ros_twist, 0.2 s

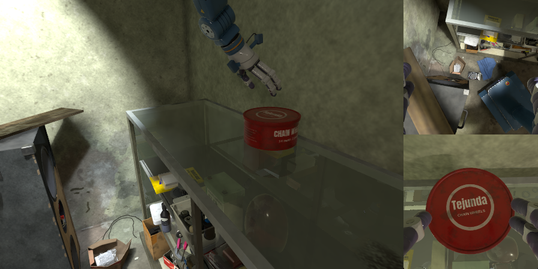R 657 -553 458, 44 -46 -77, -70 -71 3, 90, tips 0 -54 146, 12 53 146, -12 53 146. L 571 212 812, 33 -25 -91, -61 -79 0, 126, tips 0 75 145, 12 -74 147, -12 -74 147. Camera -102 -622 600, 88 31 -36, 32 -95 -5

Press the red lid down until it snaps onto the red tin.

right_twist: {linear: {x: -0.069, y: 0.069, z: 0.064}, angular: {x: 0.12, y: -0.03, z: 0.00}}
right_gripper: {position: 0.090}
right_thumb: {thumb_x: 0.000, thumb_y: 0.000, thumb_z: 0.000}
right_index: {index_x: 0.000, index_y: 0.000, index_z: 0.000}
right_middle: {middle_x: 0.000, middle_y: 0.000, middle_z: 0.000}
left_twist: {linear: {x: 0.001, y: -0.001, z: -0.013}, angular: {x: 0.00, y: 0.02, z: 0.00}}
left_gripper: {position: 0.126}
left_thumb: {thumb_x: 0.000, thumb_y: 0.000, thumb_z: 0.000}
left_index: {index_x: 0.000, index_y: 0.000, index_z: 0.000}
left_middle: {middle_x: 0.000, middle_y: 0.000, middle_z: 0.000}
